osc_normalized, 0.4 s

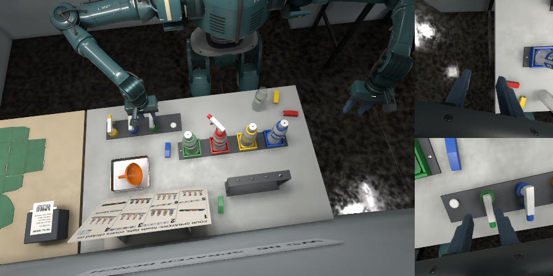R 310 -362 142, 0 1 -100, 1 -100 -1, 34. L 434 374 254, 14 -4 -99, -26 -97 0, 40. Base. Camera 749 -167 1021, -34 3 -94, 13 99 -1

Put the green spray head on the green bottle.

[-0.029, -0.028, -0.255, -0.002, 0.001, -0.008, 0.38, 0.000, 0.000, 0.000, 0.000, 0.000, 0.000, 0.27, 0.000, 0.000, 0.000]
